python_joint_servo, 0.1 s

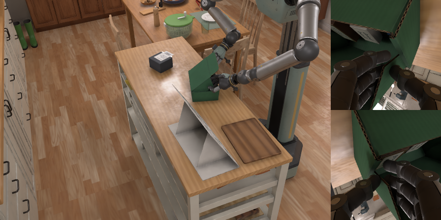R joints 50 35 -129 117 76 -54 -29, 454 -80 99, 82 23 -52, -4 94 35, 4, tips 0 -17 144, 23 5 145, 0 5 146, -23 4 147. L joints 65 57 -115 104 8 0 -3, 529 117 106, 47 -71 -52, 64 68 -36, 0, tips 0 14 143, 23 -3 144, 0 -4 146, -23 -5 146. Torso joints 925. Base. Camera 1268 1581 1259, -23 -74 -63, -93 35 -7
right.servo_j([0.867, 0.609, -2.243, 2.042, 1.327, -0.950, -0.503])
right.gripper.move(0.004)
right.move_thumb(0.000, -0.017, 0.144)
right.move_index(0.023, 0.005, 0.145)
right.move_middle(0.000, 0.005, 0.146)
right.move_ring(-0.023, 0.004, 0.147)
left.servo_j([1.128, 0.992, -2.000, 1.821, 0.143, -0.001, -0.059])
left.gripper.move(0.000)
left.move_thumb(0.000, 0.014, 0.143)
left.move_index(0.023, -0.003, 0.144)
left.move_middle(0.000, -0.004, 0.146)
left.move_ring(-0.023, -0.005, 0.146)
torso.move(0.925)
base.move(0.000, 0.000, 0.000)

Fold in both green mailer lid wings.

right.servo_j([0.820, 0.584, -2.230, 1.999, 1.406, -0.900, -0.587])
right.gripper.move(0.000)
right.move_thumb(0.000, -0.010, 0.141)
right.move_index(0.023, 0.003, 0.144)
right.move_middle(0.000, 0.002, 0.144)
right.move_ring(-0.023, -0.004, 0.143)
left.servo_j([1.082, 0.982, -2.004, 1.795, 0.223, 0.015, -0.112])
left.move_thumb(0.000, 0.008, 0.141)
left.move_index(0.023, -0.003, 0.145)
left.move_middle(0.000, 0.001, 0.144)
left.move_ring(-0.023, 0.002, 0.143)
